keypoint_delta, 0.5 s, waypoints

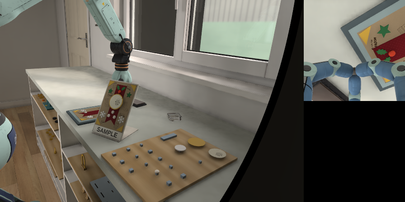R -128 323 968, 0 100 0, -91 0 41, 6, tips 0 -11 133, 10 5 134, -10 6 133. Base. Camera 373, 1 31 95, 100 -4 0

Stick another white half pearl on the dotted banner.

R397503462494500504504500499t500501499i496499498m503498498 B500500500
